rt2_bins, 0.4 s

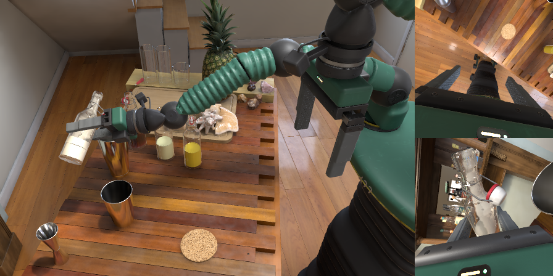R 896 -292 1249, 96 -20 -19, -26 -43 -86, 56. L 443 88 1443, 0 0 -100, 0 -100 0, 110. Base. Camera 722 471 1830, -17 -74 -65, -97 23 0

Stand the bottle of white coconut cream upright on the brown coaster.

0 100 142 128 80 157 139 149 128 128 128 128 128 128 0 128 128 128
